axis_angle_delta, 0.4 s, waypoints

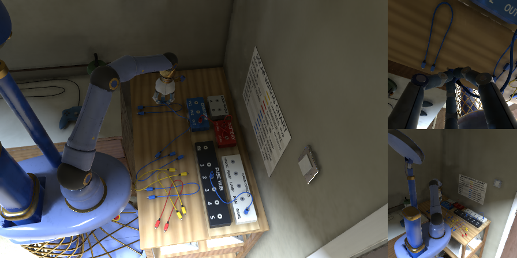R 399 416 930, -14 0 -99, -11 -99 1, 5, tips 0 -7 143, 12 4 146, -12 4 146. Base. Camera 350 -536 2098, 12 55 -83, 99 -15 4

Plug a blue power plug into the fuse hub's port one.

position: 4.0 -11.0 1.3; rotation: -0.99 0.00 -0.15 31.1; gripper: 0.3; thumb: 0.0 0.2 -0.1; index: -2.4 -0.6 -1.4; middle: 2.3 -0.5 -1.4
base: 0.0 0.0 0.0
